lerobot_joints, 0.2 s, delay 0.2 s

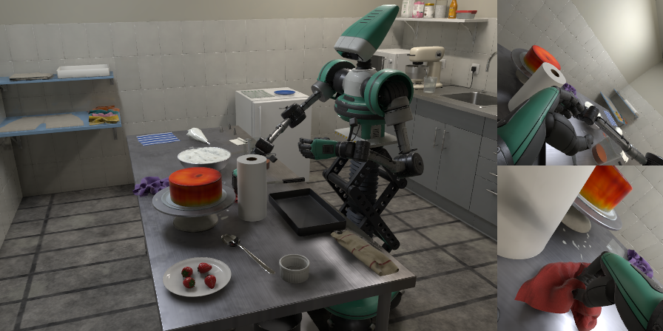R joints 59 -3 -69 48 20 -52 50, 618 82 864, 7 2 -100, 98 17 7, 0, tips 15 37 126, 22 51 126, 4 49 126, -13 47 122, -28 49 109. L joints -7 22 30 116 103 -73 26, 400 248 1119, 0 -100 -9, -100 0 0, 45, tips 15 -17 124, 21 -77 125, 4 -76 125, -13 -77 122, -28 -80 109. Torso joints 340. Base. Camera 1141 1676 1594, -31 -89 -34, -94 33 -1
{"right_j1.pos": 58.6, "right_j2.pos": -3.4, "right_j3.pos": -68.8, "right_j4.pos": 47.9, "right_j5.pos": 19.9, "right_j6.pos": -52.1, "right_j7.pos": 50.0, "right_grip.pos": 0, "right_thumb_x.pos": 15.2, "right_thumb_y.pos": 37.0, "right_thumb_z.pos": 125.7, "right_index_x.pos": 21.6, "right_index_y.pos": 50.6, "right_index_z.pos": 125.7, "right_middle_x.pos": 3.7, "right_middle_y.pos": 49.0, "right_middle_z.pos": 126.4, "right_ring_x.pos": -12.9, "right_ring_y.pos": 47.4, "right_ring_z.pos": 122.0, "right_little_x.pos": -27.9, "right_little_y.pos": 48.7, "right_little_z.pos": 109.3, "left_j1.pos": -6.5, "left_j2.pos": 22.2, "left_j3.pos": 30.0, "left_j4.pos": 116.0, "left_j5.pos": 103.3, "left_j6.pos": -73.4, "left_j7.pos": 26.3, "left_grip.pos": 47, "left_thumb_x.pos": 15.1, "left_thumb_y.pos": -16.6, "left_thumb_z.pos": 124.3, "left_index_x.pos": 21.2, "left_index_y.pos": -76.9, "left_index_z.pos": 125.5, "left_middle_x.pos": 4.5, "left_middle_y.pos": -76.4, "left_middle_z.pos": 125.3, "left_ring_x.pos": -12.8, "left_ring_y.pos": -77.2, "left_ring_z.pos": 122.1, "left_little_x.pos": -27.9, "left_little_y.pos": -79.7, "left_little_z.pos": 109.0, "t1.pos": 339.9, "forward.pos": 0.0, "left.pos": 0.0, "turn_left.pos": 0.0}

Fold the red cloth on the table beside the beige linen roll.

{"right_j1.pos": 59.1, "right_j2.pos": -3.2, "right_j3.pos": -69.7, "right_j4.pos": 48.0, "right_j5.pos": 20.6, "right_j6.pos": -52.0, "right_j7.pos": 50.5, "right_grip.pos": 0, "right_thumb_x.pos": 16.9, "right_thumb_y.pos": 60.9, "right_thumb_z.pos": 116.6, "right_index_x.pos": 20.0, "right_index_y.pos": 40.8, "right_index_z.pos": 121.4, "right_middle_x.pos": 4.8, "right_middle_y.pos": 41.7, "right_middle_z.pos": 122.3, "right_ring_x.pos": -12.9, "right_ring_y.pos": 47.2, "right_ring_z.pos": 122.0, "right_little_x.pos": -27.7, "right_little_y.pos": 48.5, "right_little_z.pos": 109.2, "left_j1.pos": -6.5, "left_j2.pos": 22.3, "left_j3.pos": 30.0, "left_j4.pos": 116.0, "left_j5.pos": 103.3, "left_j6.pos": -73.3, "left_j7.pos": 26.3, "left_grip.pos": 47, "left_thumb_x.pos": 15.2, "left_thumb_y.pos": -16.5, "left_thumb_z.pos": 124.3, "left_index_x.pos": 20.9, "left_index_y.pos": -76.7, "left_index_z.pos": 125.2, "left_middle_x.pos": 4.0, "left_middle_y.pos": -76.5, "left_middle_z.pos": 125.5, "left_ring_x.pos": -12.6, "left_ring_y.pos": -77.6, "left_ring_z.pos": 122.3, "left_little_x.pos": -28.1, "left_little_y.pos": -79.0, "left_little_z.pos": 109.1, "t1.pos": 339.8, "forward.pos": 0.0, "left.pos": -0.1, "turn_left.pos": 0.0}
